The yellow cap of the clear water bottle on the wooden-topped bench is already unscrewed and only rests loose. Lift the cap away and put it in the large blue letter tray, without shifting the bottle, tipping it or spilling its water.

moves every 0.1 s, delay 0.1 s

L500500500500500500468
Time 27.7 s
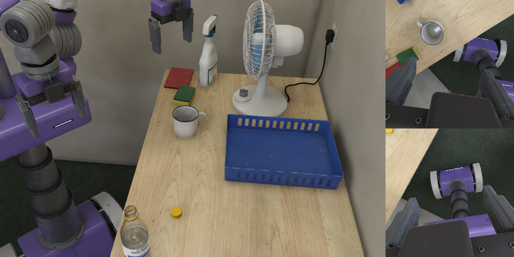C541 R428631405500600500422500438094e357563425 L487625482500600500422500438094e425559523

L500503494
L500507486
L500514475
L500522464499499499500
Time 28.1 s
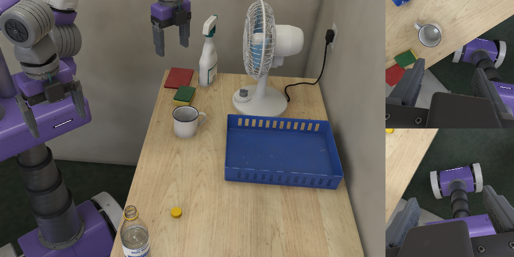C541 R428631405500600500422500438094e357563425 L487629476500600500422500438062e428560520

L500527457498499498500
L500530455497499498500
L499533456497498497500
L499535457497498497500
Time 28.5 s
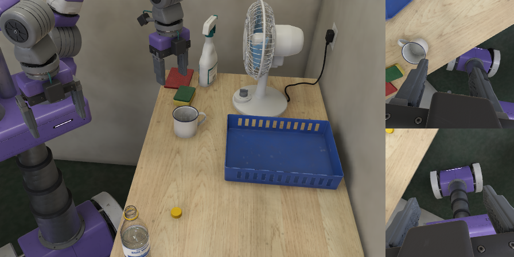C541 R428631405500600500422500438094e357563425 L487642457503600497423500436062e436562511

L500536458497499498500
L500537459497499498500
L500538460497499497500
L500539462497499497500
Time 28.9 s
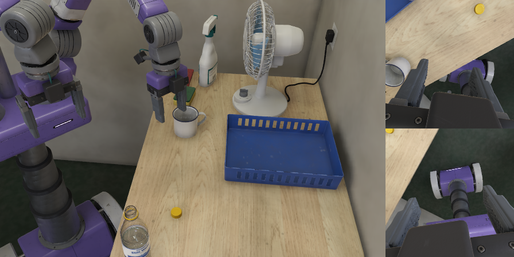C541 R428631405500600500422500438094e357563425 L487659438506600493425500434062e444568498

L500540463497498497500
L501542464497498497500
L502544466497499498500
L503545469497499498500
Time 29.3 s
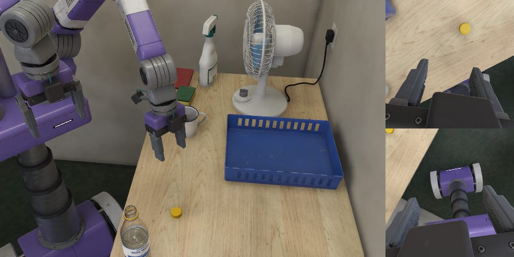C541 R428631405500600500422500438094e357563425 L487678422510599490426500433062e450578482

L503545473497499498500
L503545478
L504538485
L504527492
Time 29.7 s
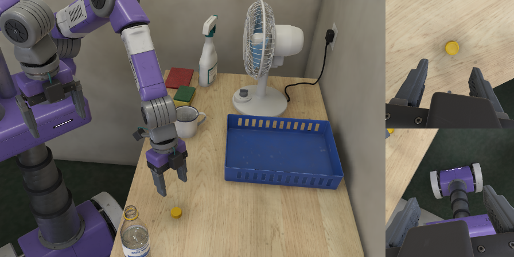C541 R428631405500600500422500438094e357563425 L488697412511599488427500432062e454590470

L503515497
hold
hold
L500500500
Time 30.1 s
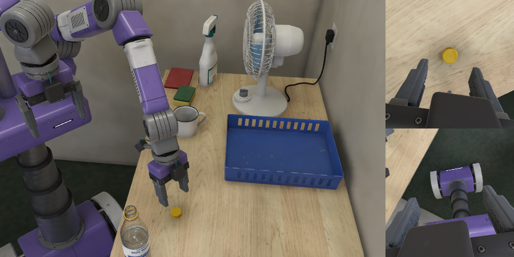C541 R428631405500600500422500438094e357563425 L488700411512598487427500432062e455593468

hold
L500505500
L501511499
L502519498
L503525497500500499500
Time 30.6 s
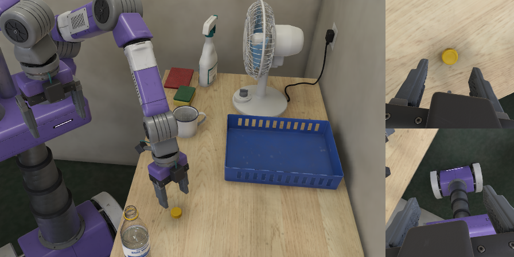C541 R428631405500600500422500438094e357563425 L489704411512598487427500432062e456596466

L503525497
L502519497500500500480
L502514498
L501511498
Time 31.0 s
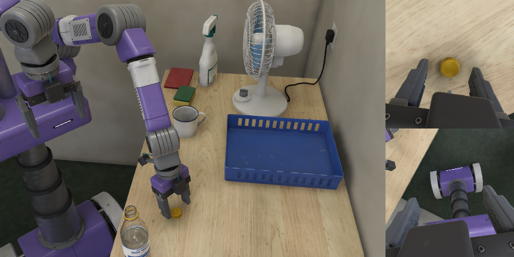C541 R428631405500600500422500438094e357563425 L490714410512598487427500432062e458603463

L500507499
hold
hold
L500500500500500500482
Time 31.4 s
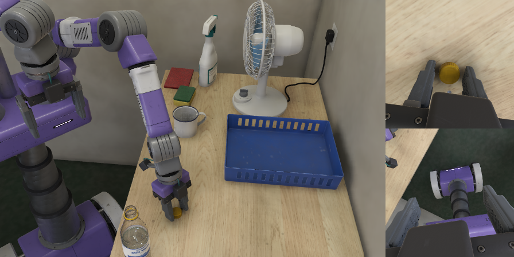C541 R428631405500600500422500438094e357563425 L490716409512598487427500432042e458604462

hold
hold
hold
hold
L500500500500500500490
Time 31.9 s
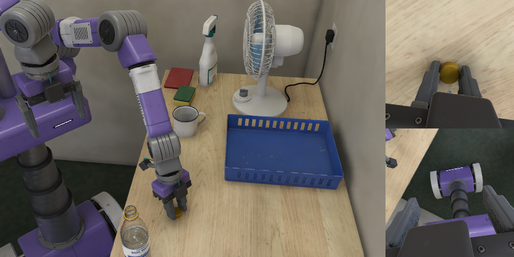C541 R428631405500600500422500438094e357563425 L490716409512598487427500432031e458604462

hold
hold
L500494500
L500486500
L500476500
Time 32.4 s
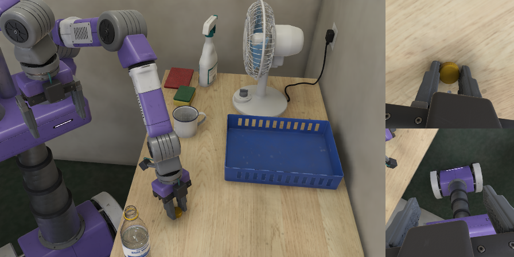C541 R428631405500600500422500438094e357563425 L490714409512598487427500432031e457602463

L500471500
L500474500
L500480500
L500489500
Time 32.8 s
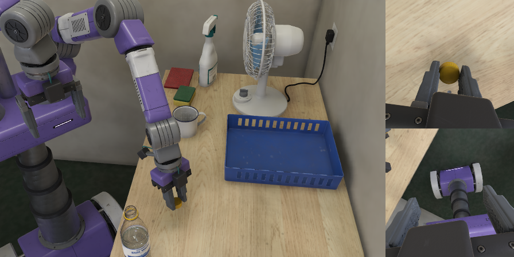C541 R428631405500600500422500438094e357563425 L490703409512598487427500432031e456595466

hold
hold
L506496507
L512491515500499500500
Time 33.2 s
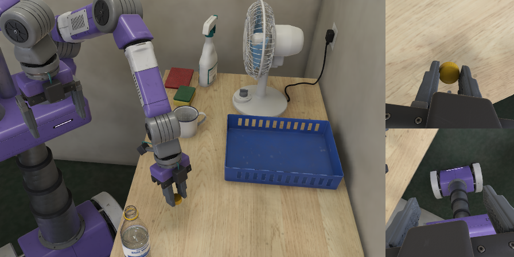C541 R428631405500600500422500437094e357563425 L490701410512598487427500432031e456594468

L521486525500496500500
L527484532500493500500
L532484538500491500500
L535486540500489500500
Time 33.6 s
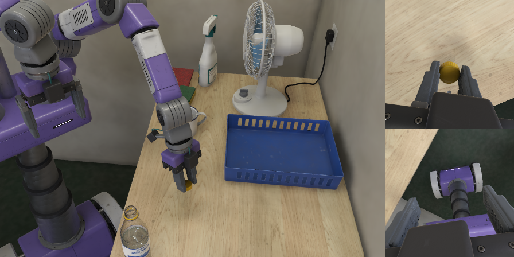C541 R428631405500600500422500438094e357563425 L500695422513598488432500426030e459590477

L535489541500489500500e510497526
L535491541500489500500e510500525
L536494542500489500500
L536497542500489500500
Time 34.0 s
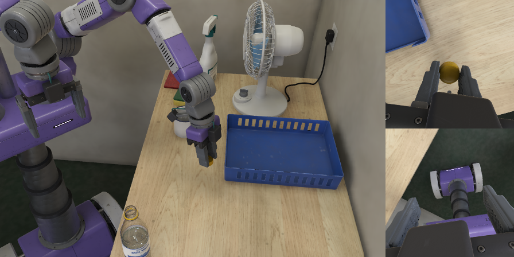C541 R428631405500600500422500438094e357563425 L516690440515598490446500416030e463590488

L535500542501488500500
L535503541500488500500
L535507541500489500500
L535511541500489499500
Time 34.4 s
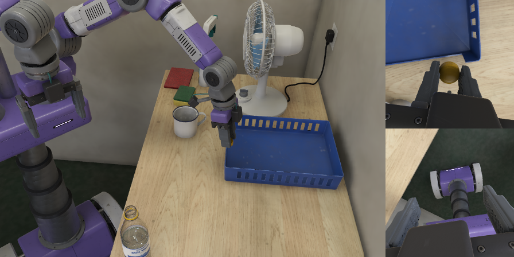C541 R428631405500600500422500438094e357563425 L532690459516599493462500408030e468595495

L533518539500490499500
L532524537500491500500
L526532530500494500500
L519537522
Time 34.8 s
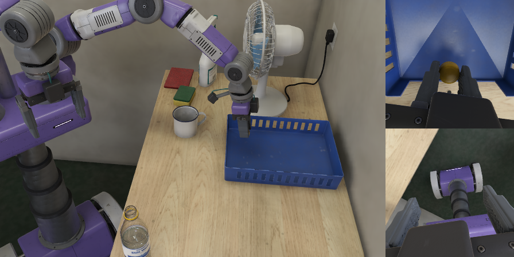C541 R428631405500600500422500438094e357563425 L545698474516599496474500403030e473605499

L511533512
L504525505
L501517501
L500512500
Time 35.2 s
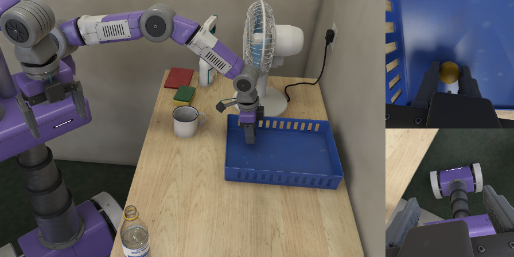C541 R428631405500600500422500438094e357563425 L550713481517598496476500403030e478619500

L500507500
hold
hold
L500500500500500500516
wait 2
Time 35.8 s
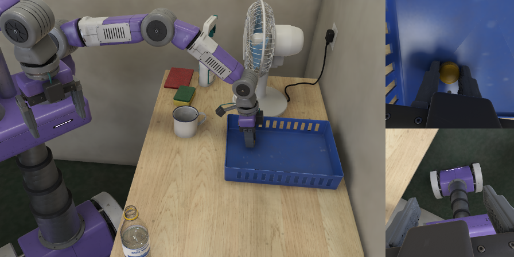C541 R428631405500600500422500438094e357563425 L551715481517598496476500403030e478620500

hold
hold
hold
L500498500500500500534
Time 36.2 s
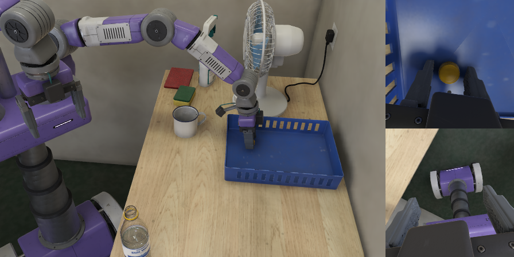C541 R428631405500600500422500438094e357563425 L551715481517598496476500403046e478620500

L498491500
L496482500
L493471501
L489462502
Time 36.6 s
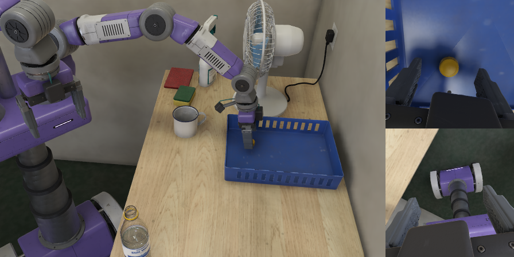C541 R428631405500600500422500438094e357563425 L549707481517598496476500403080e476613501

L485457503
L482458504
L480460503
L480464503
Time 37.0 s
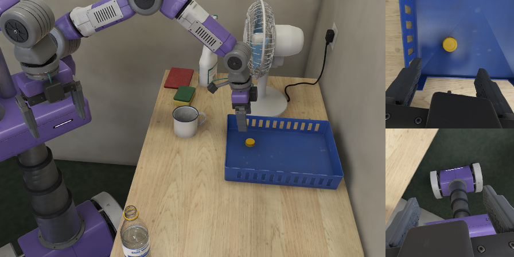C541 R428631405500600500422500438094e357563425 L541689482517598496476500403080e469594504

L483473503
L488483502
L494492501
hold
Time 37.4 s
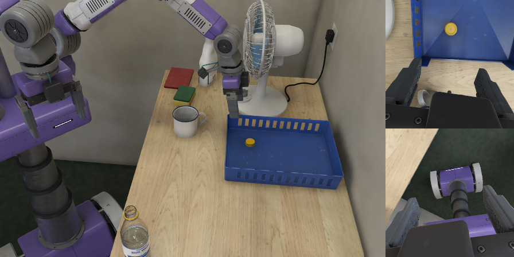C541 R428631405500600500422500438094e357563425 L536680483517598496476500403080e463586506

hold
hold
hold
hold
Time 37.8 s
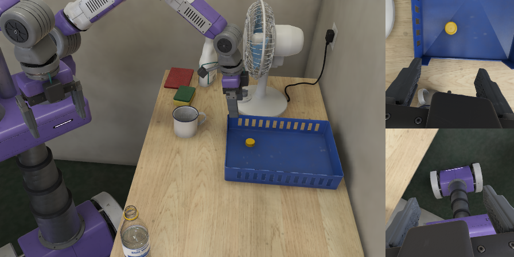C541 R428631405500600500422500438094e357563425 L536680483517598496476500403080e463586506

hold
hold
hold
hold
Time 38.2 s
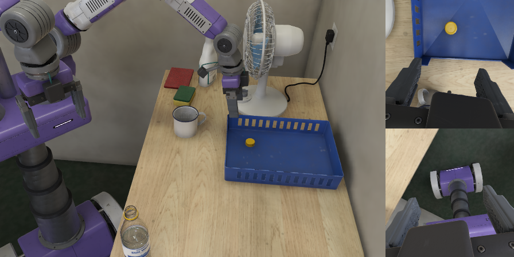C541 R428631405500600500422500438094e357563425 L536680483517598496476500403080e464586506

hold
hold
hold
hold
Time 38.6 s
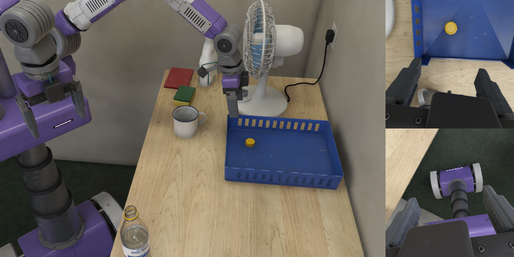C541 R428631405500600500422500438094e357563425 L536680483517598496476500403080e464586506

done
